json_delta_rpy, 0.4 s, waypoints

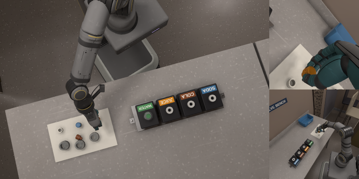R 394 -319 103, 0 0 -100, 96 -27 0, 14, tips 13 25 104, 17 51 105, 3 52 106. Base. Camera 484 -203 1094, -11 8 -99, 54 84 0

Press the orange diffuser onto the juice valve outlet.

{"arm": {"position": {"x": 32.8, "y": 69.7, "z": 59.3}, "rotation": {"roll": -0.1, "pitch": 0.0, "yaw": 0.0}, "grip": 0.00, "thumb": {"thumb_x": 0.0, "thumb_y": 11.0, "thumb_z": -3.0}, "index": {"index_x": 0.0, "index_y": -6.0, "index_z": -2.0}, "middle": {"middle_x": 0.0, "middle_y": -5.0, "middle_z": -2.0}}, "base": {"forward": 0.2, "left": 0.0, "turn_left": 0.0}}
